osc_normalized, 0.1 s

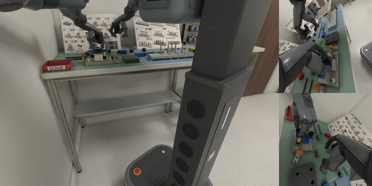R 511 -29 987, 1 1 -100, 89 46 1, 21, tips 17 21 108, 26 72 109, 6 44 75, -13 40 67. L 496 129 944, 0 1 -100, -12 99 1, 13, tips 15 -28 123, 25 -69 126, 6 -45 64, -13 -42 57. Base. Camera -277 454 1104, 68 -56 -48, -63 -78 1

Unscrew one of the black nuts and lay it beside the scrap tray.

[0.000, 0.000, 0.000, 0.000, 0.000, 0.000, 0.57, 0.000, 0.000, 0.000, 0.000, 0.000, 0.000, 0.000, 0.000, 0.000, 0.000, 0.000, 0.000, 0.000, -0.004, -0.002, -0.008, -0.001, -0.310, 0.68, 0.000, 0.000, 0.000, 0.000, 0.000, 0.000, 0.000, 0.003, 0.012, -0.001, -0.002, 0.008, 0.000, 0.000, 0.000]
